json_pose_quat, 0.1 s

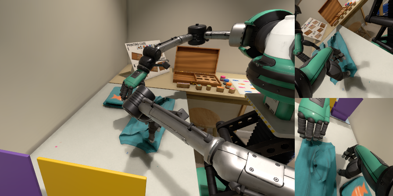R 547 5 111, 0 0 -100, 56 83 0, 42, tips 15 18 124, 21 75 125, 4 75 125, -12 76 122, -27 78 109. L 431 148 77, -1 -7 -100, 12 99 -7, 42, tips 15 -18 124, 21 -75 125, 4 -75 125, -13 -76 121, -27 -78 109. Base. Camera 382 564 438, 17 -87 -47, -98 -22 5
{"right": {"position": [0.547, 0.005, 0.111], "rotation": [0.001, -0.295, -0.956, -0.001], "gripper": 0.042, "thumb": [0.015, 0.018, 0.124], "index": [0.021, 0.075, 0.125], "middle": [0.004, 0.075, 0.125], "ring": [-0.012, 0.076, 0.122], "little": [-0.027, 0.078, 0.109]}, "left": {"position": [0.431, 0.148, 0.077], "rotation": [0.004, -0.060, -0.997, 0.037], "gripper": 0.042, "thumb": [0.015, -0.018, 0.124], "index": [0.021, -0.075, 0.125], "middle": [0.004, -0.075, 0.125], "ring": [-0.013, -0.076, 0.121], "little": [-0.027, -0.078, 0.109]}, "base": [0.000, 0.000, 0.000]}

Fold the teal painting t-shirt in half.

{"right": {"position": [0.551, 0.023, 0.106], "rotation": [0.001, -0.240, -0.971, -0.001]}, "left": {"position": [0.430, 0.150, 0.077], "rotation": [0.000, -0.056, -0.998, 0.039], "index": [0.021, -0.076, 0.125]}}
